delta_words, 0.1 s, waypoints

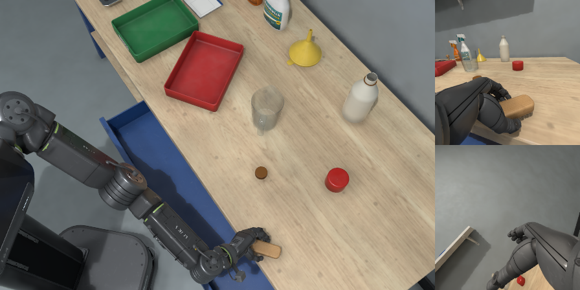R -85 815 48, 38 -11 92, 93 0 -38, 81, tips 13 -10 103, 18 89 104, 3 89 105, -11 90 102, -24 88 86. L 92 1232 260, 63 77 -8, -33 18 -93, 39, tips 13 -13 105, 18 -64 105, 4 -65 105, -10 -65 102, -23 -74 91. Camera 2159, -3 90 43, 100 3 0

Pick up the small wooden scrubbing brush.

R right 0 tipaway 0 L up 1 tipright 1 close 10t500495500i500506500m500507500r500506500l500499500
